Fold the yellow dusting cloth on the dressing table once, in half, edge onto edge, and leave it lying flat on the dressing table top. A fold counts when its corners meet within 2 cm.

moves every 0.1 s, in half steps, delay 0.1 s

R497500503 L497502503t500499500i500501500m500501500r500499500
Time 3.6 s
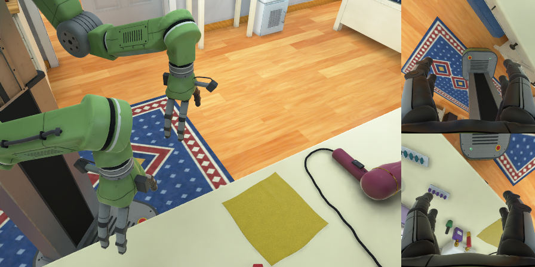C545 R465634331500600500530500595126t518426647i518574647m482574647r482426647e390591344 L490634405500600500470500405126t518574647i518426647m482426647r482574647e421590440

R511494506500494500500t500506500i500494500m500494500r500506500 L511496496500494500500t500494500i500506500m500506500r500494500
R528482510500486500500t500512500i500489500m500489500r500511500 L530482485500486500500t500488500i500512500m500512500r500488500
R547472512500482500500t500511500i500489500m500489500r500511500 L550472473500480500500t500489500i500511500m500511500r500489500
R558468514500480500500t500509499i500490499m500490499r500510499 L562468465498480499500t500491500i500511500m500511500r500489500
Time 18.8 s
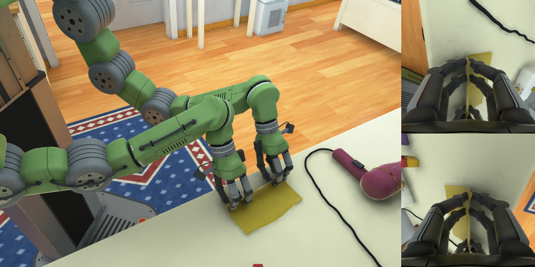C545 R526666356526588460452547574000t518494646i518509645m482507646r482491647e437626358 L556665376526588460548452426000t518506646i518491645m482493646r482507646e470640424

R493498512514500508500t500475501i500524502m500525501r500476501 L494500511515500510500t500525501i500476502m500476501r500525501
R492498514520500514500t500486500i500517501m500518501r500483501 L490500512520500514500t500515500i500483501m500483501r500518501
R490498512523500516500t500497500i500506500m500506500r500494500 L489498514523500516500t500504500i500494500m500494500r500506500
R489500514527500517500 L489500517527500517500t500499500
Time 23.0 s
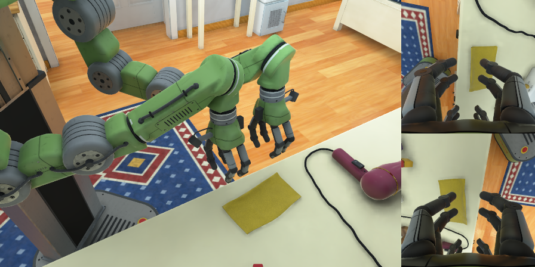C545 R518644367511598483447520582042t519471646i518529646m482529646r482470647e441609358 L549644387511598483553480418043t518529646i518471647m482471647r482529646e476620421

done
